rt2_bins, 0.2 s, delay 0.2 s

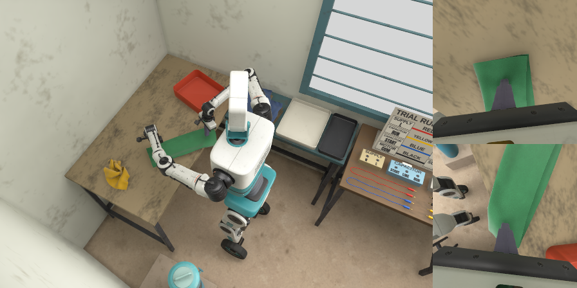R 389 -197 848, 7 7 -100, 89 -45 4, 0. L 589 55 818, 0 0 -100, 79 -62 0, 0. Base. Camera -298 722 2596, 29 -43 -85, -86 -50 -4

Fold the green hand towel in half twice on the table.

0 123 122 130 131 117 151 223 128 128 128 128 128 128 255 128 128 128
